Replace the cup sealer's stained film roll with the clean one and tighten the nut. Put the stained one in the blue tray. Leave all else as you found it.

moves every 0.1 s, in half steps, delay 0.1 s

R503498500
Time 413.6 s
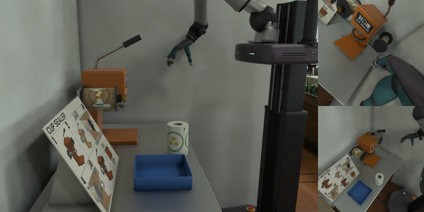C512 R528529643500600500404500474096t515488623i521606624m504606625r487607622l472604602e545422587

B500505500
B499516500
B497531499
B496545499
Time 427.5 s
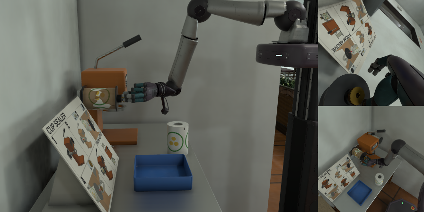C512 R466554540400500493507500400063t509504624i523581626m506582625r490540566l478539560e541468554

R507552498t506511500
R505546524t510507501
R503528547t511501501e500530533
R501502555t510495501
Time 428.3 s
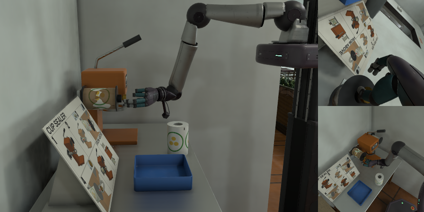C512 R467559545400501492508499400047t531519623i523581626m506582625r490540566l478539560e541473557

R500462462t486490501
R504494449t488501500
R504520452t488506500
R506540467t492510500
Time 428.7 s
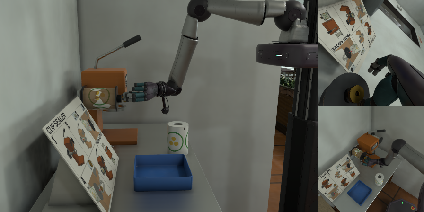C512 R467553541400499493507500400066t513501624i523581626m506582625r490540566l478539560e541468555

R504552490t499511500
R504546517t506511501
R502536540t513508502
R499516551t518501503
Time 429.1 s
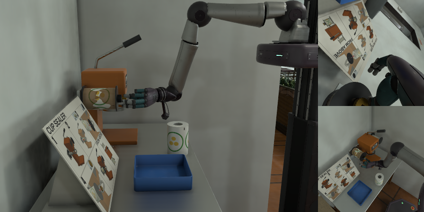C512 R467559538400499492508501400048t499519622i523581626m506582625r490540566l478539560e541473553

R497492554t518492503
R493468543t515483503
R492452523t508477502
R496452502t500469503
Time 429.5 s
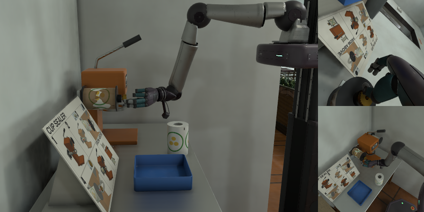C512 R467559543400500491509500400031t525535621i523581626m506582625r490540566l478539560e541474556

R499462483t495464503
R499482475t487461503
R497506473t484460501
R494530486t484462499
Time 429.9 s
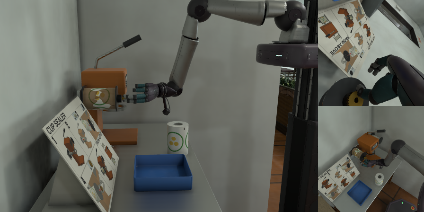C512 R468554538400501492508498400045t531522623i523581626m506582625r490540566l478539560e541468554

R492544506t481467497
R490544529t482472495
R489532553t486476495
R489510566t492478495
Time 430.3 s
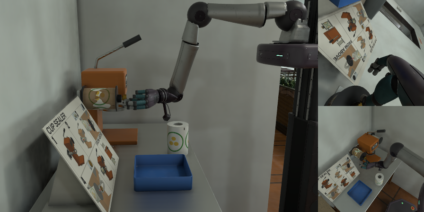C512 R468561536400500492508499400054t512513625i523581626m506582625r490540566l478539560e541473553

R492484568t496477496
R491462557t495476497
R497446524t491491497
R505456488t502511502
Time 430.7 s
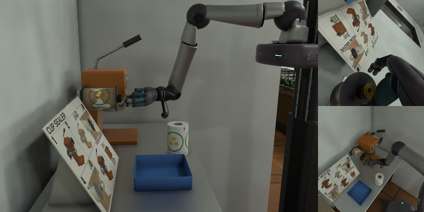C512 R466558547400500493507499400071t509495621i523581626m506582625r490540566l478539560e541474557

R504464463t506515503
R504484455t506513503
R505508453t504508501
R506532464t503506500
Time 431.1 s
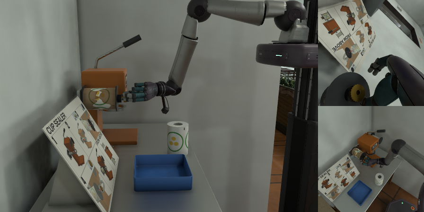C512 R467553541400500492508500400059t512508624i523581626m506582625r490540566l478539560e541468554

R506548481t505506500
R506552505t508505501
R503544532t512501501e501548528
R500532544t511496501
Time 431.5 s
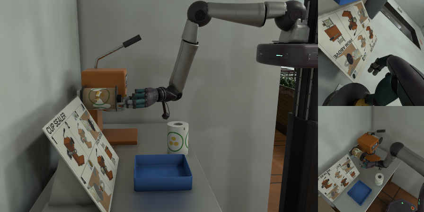C512 R468560537400500492508500400046t511520624i523581626m506582625r490540566l478539560e541472552

R497522538t507492501
R497510533t502490500
R500500535t498492500
R502482542t496497500
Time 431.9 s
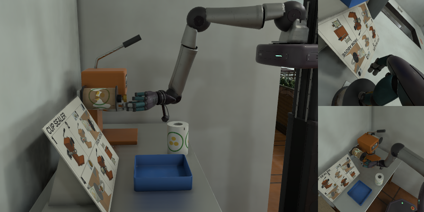C512 R467563544400500492508500400053t520513624i523581626m506582625r490540566l478539560e541477556

R500464544t495500500
R500460535
R501472523
hold
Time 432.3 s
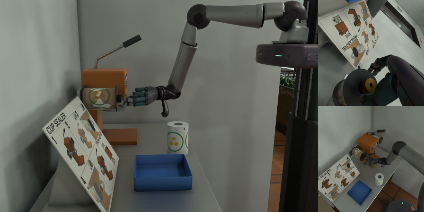C512 R467559550400500492508500400055t515512624i523581626m506582625r490540566l478539560e541474559

hold
hold
R503484476
R504472455
R505468439
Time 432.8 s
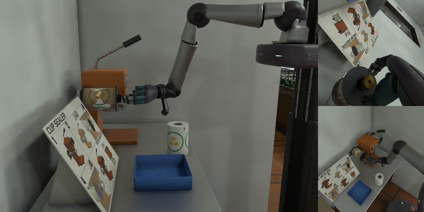C512 R467557550400500492508500400055t515512624i523581626m506582625r490540566l478539560e541473560

R505476439
R503494443t500503500
R504514449t502505500
R504534463t503506500
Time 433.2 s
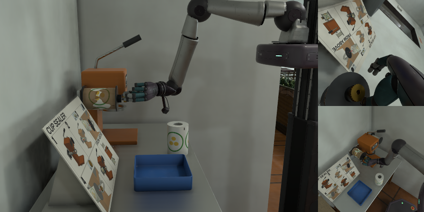C512 R467553541400500493507500400059t512508624i523581626m506582625r490540566l478539560e541468554

R503548481t506506500
R502550507t508504501
R498540528t508500501
R499520545t506497501
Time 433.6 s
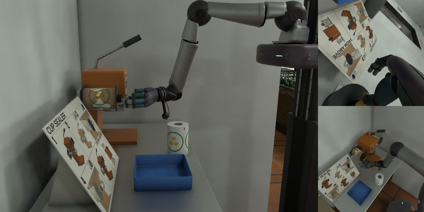C512 R467559536400500492508500400049t513517624i523581626m506582625r490540566l478539560e541473552

R501504552t503495500
R501498547t501493500
R502496537t497491500
R503484538t495492500
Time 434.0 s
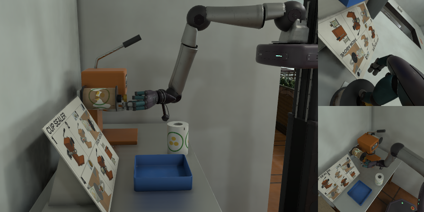C512 R467562543400500492508500400049t521518624i523581626m506582625r490540566l478539560e541476556

R503472541t495495500
R503470535t497500500
Rt498502500
hold
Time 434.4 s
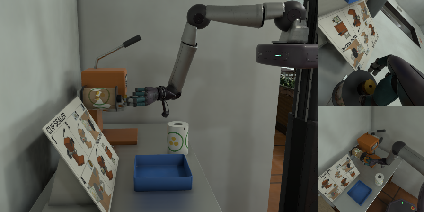C512 R467559549400500492508500400057t516509624i523581626m506582625r490540566l478539560e541474559

hold
hold
Rt500512500i500488500m500489500
R504500501
Rt500511500i500488500m500488500
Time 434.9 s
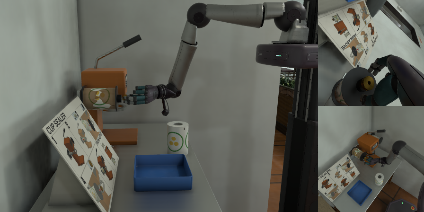C512 R467558550400500492508500400051t515514624i523579626m506580625r490540566l478539560e541473559

Rt500509500i500494500m500495500
R503498500t500503500i500496500m500496500
Rt500501499m500499500
Rt501509497i500494498m500496498r500500498l501500498
